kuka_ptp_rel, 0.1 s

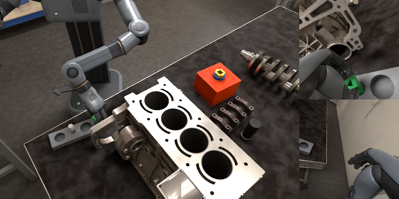R joints 28 55 -10 129 47 -98 44, 542 -251 947, 0 0 -100, 100 0 0, 96, tips 17 -13 122, 29 106 123, 6 107 125, -18 107 121. L joints 62 37 -70 90 37 -97 110, 646 119 771, -1 1 -100, -69 -72 0, 26, tips 17 -25 124, 25 -67 125, 6 -67 125, -13 -41 65. Torso joints 522. Camera 1214 274 1568, -63 8 -77, 10 100 3

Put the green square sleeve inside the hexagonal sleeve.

L: PTP_REL {A1 0.05, A2 0.04, A3 0.08, A4 0.06, A5 0.05, A6 -0.09, A7 -0.05}
L: GRIP(9.6)
L: SET_index({index_x 0.2, index_y 1.4, index_z -0.5})
L: SET_middle({middle_x 0.0, middle_y 1.1, middle_z -1.2})
L: SET_ring({ring_x 0.0, ring_y 0.0, ring_z -1.1})
